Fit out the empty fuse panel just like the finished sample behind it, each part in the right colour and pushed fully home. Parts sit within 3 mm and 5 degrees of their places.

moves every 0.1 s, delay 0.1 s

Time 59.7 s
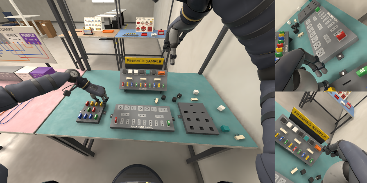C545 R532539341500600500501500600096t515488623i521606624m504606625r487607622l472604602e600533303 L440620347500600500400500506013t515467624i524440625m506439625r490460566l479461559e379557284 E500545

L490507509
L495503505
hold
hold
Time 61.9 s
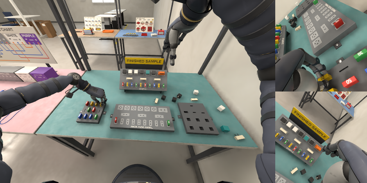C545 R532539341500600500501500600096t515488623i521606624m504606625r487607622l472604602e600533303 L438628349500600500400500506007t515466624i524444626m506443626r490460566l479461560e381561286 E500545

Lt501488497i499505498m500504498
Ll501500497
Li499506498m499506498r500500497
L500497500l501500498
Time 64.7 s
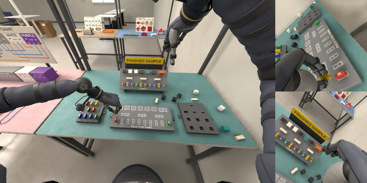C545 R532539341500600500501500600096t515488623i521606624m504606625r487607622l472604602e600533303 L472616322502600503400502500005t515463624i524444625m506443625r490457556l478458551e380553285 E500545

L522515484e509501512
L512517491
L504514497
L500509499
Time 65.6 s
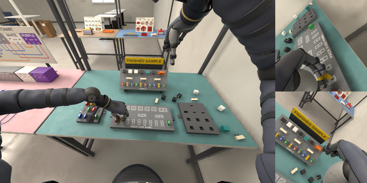C545 R532539341500600500501500600096t515488623i521606624m504606625r487607622l472604602e600533303 L478623318502600503400502500005t515463624i524444625m506443625r490457556l478458551e383555289 E500545

L500500500
hold
hold
hold
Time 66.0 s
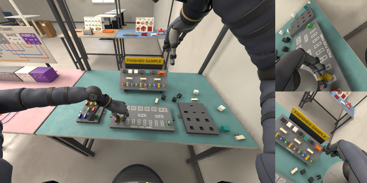C545 R532539341500600500501500600096t515488623i521606624m504606625r487607622l472604602e600533303 L478623318500600502400499501005t515463624i524444625m506443625r490457556l478458551e384554290 E500545

L500501500
L500501499499501500500
L500501499
L500500500500500500500
hold
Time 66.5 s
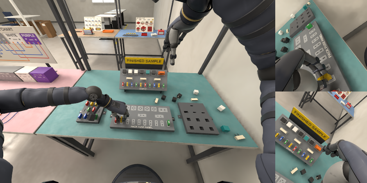C545 R532539341500600500501500600096t515488623i521606624m504606625r487607622l472604602e600533303 L478624318500600501400500502005t515463624i524444625m506443625r490457556l478458551e384555290 E500545

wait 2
L500501500
hold
L500502500
L500502500
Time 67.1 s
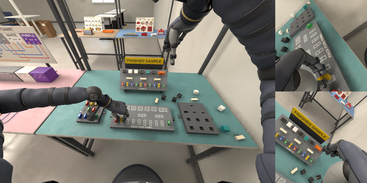C545 R532539341500600500501500600096t515488623i521606624m504606625r487607622l472604602e600533303 L478624318500600501400500502005t515463624i524444625m506443625r490457556l478458551e384555290 E500545

L500502500
L500502500
hold
L499502500
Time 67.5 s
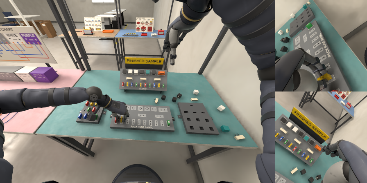C545 R532539341500600500501500600096t515488623i521606624m504606625r487607622l472604602e600533303 L478624318500600501400500502005t515463624i524444625m506443625r490457556l478458551e384555290 E500545

hold
hold
hold
L500503500t502482493i498509496m499508496r500500501l501501501
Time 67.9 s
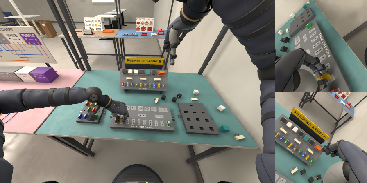C545 R532539341500600500501500600096t515488623i521606624m504606625r487607622l472604602e600533303 L478625318500600501400500502005t515463624i524444625m506443625r490457556l478458551e384555290 E500545

L500504500t504472487i497514494m499513493
L500505500t504471486
L500505500i496514494m499514493r500499499
L500506499t504472487l500499499
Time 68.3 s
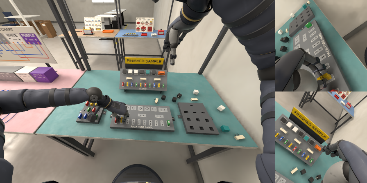C545 R532539341500600500501500600096t515488623i521606624m504606625r487607622l472604602e600533303 L478626318500600501400500502003t515462624i524444625m506444624r490457557l479459552e384556290 E500545

L500507500
L499507500
L499508501
L500508501
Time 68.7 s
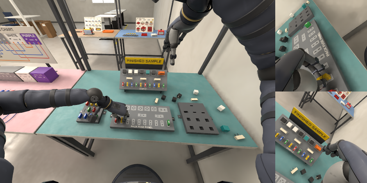C545 R532539341500600500501500600096t515488623i521606624m504606625r487607622l472604602e600533303 L478627318500600501400500502003t514462624i522444625m504444624r490457556l478458551e384557290 E500545

L500507501
L500509501
L500510501
L500512501
L499513501
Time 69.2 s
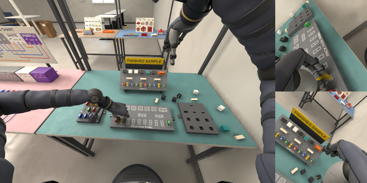C545 R532539341500600500501500600096t515488623i521606624m504606625r487607622l472604602e600533304 L478627318500600502400500502003t513463624i522445624m504445624r490457556l478458551e384557291 E500545

hold
hold
L499514501
L499515501
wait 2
L499512501
L499508501
L499505501
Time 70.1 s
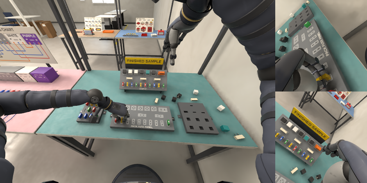C545 R533539341500600500501500600096t515488623i521606624m504606625r487607622l472604602e600533304 L478627318500600502400500502003t513463624i522446624m504445623r490457556l478458551e384557291 E500545

L499503501
L499500501
L499497501
hold
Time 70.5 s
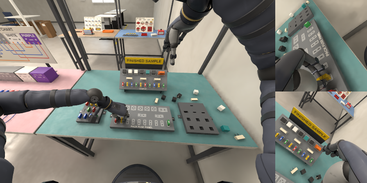C545 R532539341500600500501500600096t515488623i521606624m504606625r487607622l472604602e600533303 L478627317499600501400499502003t514463624i522445625m504444624r490457556l478458551e384557290 E500545

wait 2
L500499501t503478491i499511496m501511495
L500500501t501492498i500504499m501504499
Lt500501500i500499500m500499500
Lt500502500i499498500m499498500
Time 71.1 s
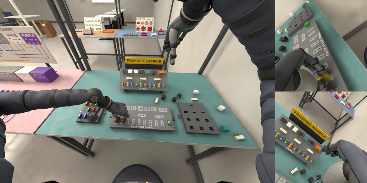C545 R532539341500600500501500600096t515488623i521606624m504606625r487607622l472604602e600533303 L478627318500600501400500502005t514464624i522444625m504444625r490457556l478458551e384557290 E500545

Lt500502500i499497500m499497500
L500501500
L500499500e500495501
L500492499t500501500i501499500m501500500r500501502l500501501
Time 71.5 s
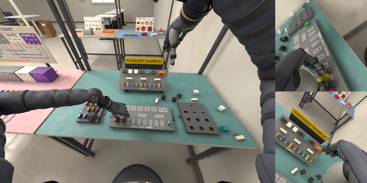C545 R533539341500600500501500600096t515488623i521606624m504606625r487607622l472604602e600533303 L478627318500600501400500502010t514466624i521441625m503441625r490457556l478458551e384556290 E500545

L498483499t501501500i502499500m502499500r500500504l501502505
L485480501500502500500i502499500m502499500r500501504l500502504
L470482504500504500500t501501500i501499500m502499500r500503504l501502506
L459489505499503500500r500503504l500501504
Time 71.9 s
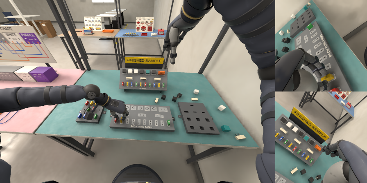C545 R532538341500600500501500600096t515488623i521606624m504606625r487607622l472604602e599532303 L473619318500600501400499504012t514467624i523440625m505440625r490458560l478460555e379553285 E500545

L455495505i500499500r500501504l501501504e480499471
L455499505r500499503l500500502e482499471
L456500505r500500502e484500472
L456500505r500500502e487502474
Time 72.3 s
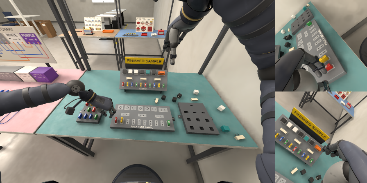C545 R532539341500600500501500600096t515488623i521606624m504606625r487607622l472604602e600533303 L454618320500600501400500505013t515467624i523439625m506440625r490459564l479461559e372554272 E500545

L454500505e489501476
L454501505e491501478
L455501506e493500482
L456501506
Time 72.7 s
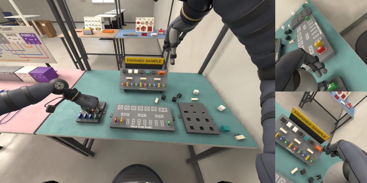C545 R533538341500600500501500600096t515488623i521606624m504606625r487607622l472604602e600532303 L434617323500600500400500505013t515467624i523439625m506440625r490460566l479461559e367554262 E500545

L456502506
L460506505
L467510504
L476509503
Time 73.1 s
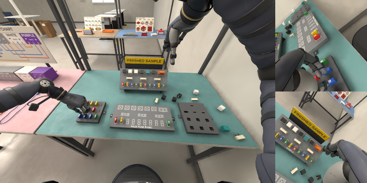C545 R532538341500600500501500600096t515488623i521606624m504606625r487607622l472604602e600532303 L416619325500600500400500505013t515467624i523439625m506440625r490460566l479461559e366555258 E500545

L485506502
L493503501
hold
hold
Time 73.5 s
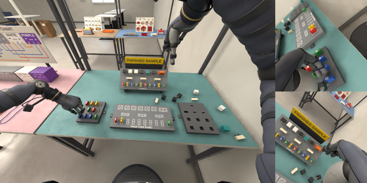C545 R532539341500600500501500600096t515488623i521606624m504606625r487607622l472604602e600532303 L410622326500600500400500505013t515467624i523439625m506440625r490460566l479461559e366555257 E500545

L501501500500501500500
L500503500
L500506500
L500509500
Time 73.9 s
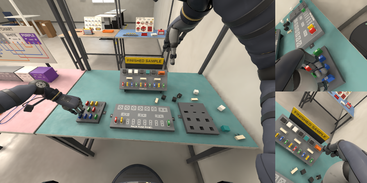C545 R532539341500600500501500600096t515488623i521606624m504606625r487607622l472604602e600532303 L410623326500600500400500506013t515467624i523439625m506440625r490460566l479461559e366555258 E500545

L500509500
L500507500
L500505499
L500503499
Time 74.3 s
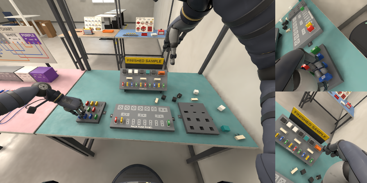C545 R532539341500600500501500600096t515488623i521606624m504606625r487607622l472604602e600532303 L410626326500600500400500506013t515467624i523439625m506440625r490460566l479461559e366556258 E500545

hold
L500501500m500499501
hold
Lm500498501
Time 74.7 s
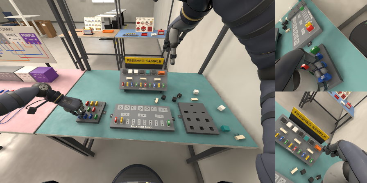C545 R532539341500600500501500600096t515488623i521606624m504606625r487607622l472604602e600533303 L410626326500600500400500506013t515467624i523439625m506440625r490460566l479461559e366556258 E500545

Lt500499500i500501500m500501500
Lt500496500i500504500m500505500
hold
Lt500496500i500505500m500505500
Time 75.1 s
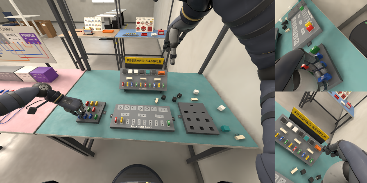C545 R532539341500600500501500600096t515488623i521606624m504606625r487607622l472604602e600532303 L410627326500600500400500506008t515465624i523442625m506443626r490460566l479461559e366556258 E500545

Lt500501500i500505500m500501500
Lt501497499i500501500m500502499
Lt501492498i499502499m500504498r500500498l500500499
Lt501487496i499503498m500505497r500500497l501500497
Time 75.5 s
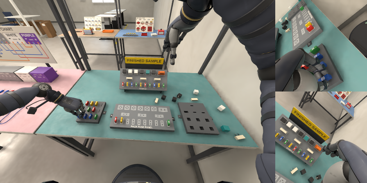C545 R532539341500600500501500600096t515488623i521606624m504606625r487607622l472604602e600532303 L410627326500600500400500506006t515465624i524443626m506444626r490460566l479461559e366556258 E500545

Li499504498
Lt501488496i499506498m499507497r500500497l501499497
L500498500r500500497l501500498
L500496500t501489497l500500498
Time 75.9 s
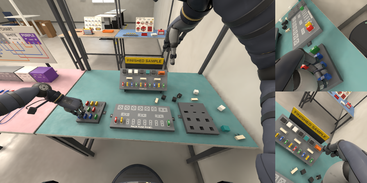C545 R532539341500600500501500600096t515488623i521606624m504606625r487607622l472604602e600532303 L410626326500600500400500506005t515463624i523443625m506444626r491460562l479460556e366556258 E500545

L500492500r500500497l500500498
L500489500
L500487500r499500497l500499498
L500486500
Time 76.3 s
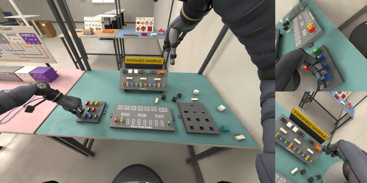C545 R532539341500600500501500600096t515488623i521606624m504606625r487607622l472604602e600532303 L410623326500600500400500506005t515463624i523443626m506444626r491460559l479460554e366556258 E500545

L500487500
L501489500r500499499l500499498
L501492500
L500495500
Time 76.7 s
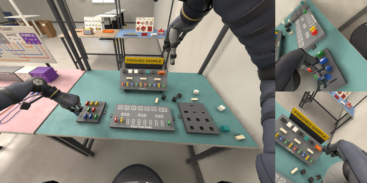C545 R532539341500600500501500600096t515488623i521606624m504606625r487607622l472604602e600532303 L411617326500600500400500506005t515463624i523443626m506444626r490459557l478459551e366555257 E500545

L500497500m500506497r500499499
hold
hold
L508498498500500501500r500498499
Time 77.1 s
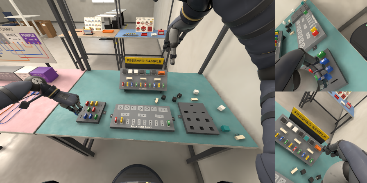C545 R532539341500600500501500600096t515488623i521606624m504606625r487607622l472604602e600532303 L410617326500600500400500506005t515463624i523444626m506444626r490458556l478459551e366555257 E500545

L518497497500500502500e500496503
L530496497500501503500e502495508
L540495496500501504500e504496513
L544497495e505498515
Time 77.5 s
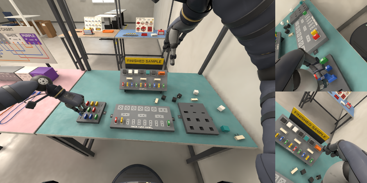C545 R533539341500600500501500600096t515488623i521606624m504606625r487607622l472604602e600533303 L422616324495600500400495507005t515463624i523444626m506444625r490457556l478459551e367554260 E500545

L544499495e505499516
L543501495e507500518
L543500495e508500520
L544500495e510499522
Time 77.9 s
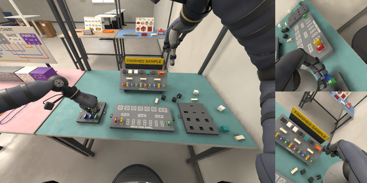C545 R533539341500600500501500600096t515488623i521606624m504606625r487607622l472604602e600533303 L441616322494600500400494507005t515463624i523444626m506444625r490457556l478459551e370554268 E500545

L544500495e512499525
L544500495e514497525
L544500495
L544500495
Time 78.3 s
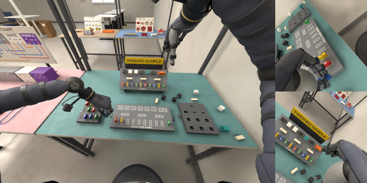C545 R532539341500600500501500600096t515488623i521606624m504606625r487607622l472604602e600533303 L460615320494600500400494507005t515463624i523444626m506444625r490457556l478459551e376552280 E500545

L544500494
L544500494e523496529
L542502495e525495528
L535509496
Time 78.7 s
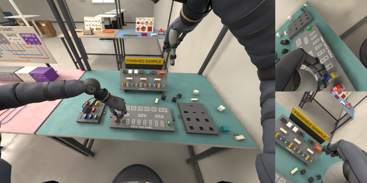C545 R533539341500600500501500600096t515488623i521606624m504606625r487607622l472604602e600533303 L479616318494600500400494507005t515463624i523444626m506444625r490457556l478459551e387551293 E500545

L526515497
L514515498
L504513499
L500507499
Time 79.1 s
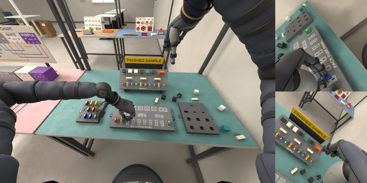C545 R532538341500600500501500600096t515488623i521606624m504606625r487607622l472604602e600532303 L487621317494600500400494507005t515463624i523444626m506444625r490457556l478459551e392553298 E500545

hold
L500500500
hold
hold
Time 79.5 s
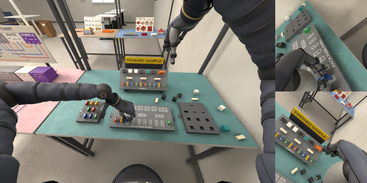C545 R532538341500600500501500600096t515488623i521606624m504606625r487607622l472604602e600532303 L487622317495600500400495507005t515463624i523444626m506444625r490457556l478459551e392553298 E500545

L499501501500499500500
L499501502499499501500
L500501501t500489496m500505498
hold
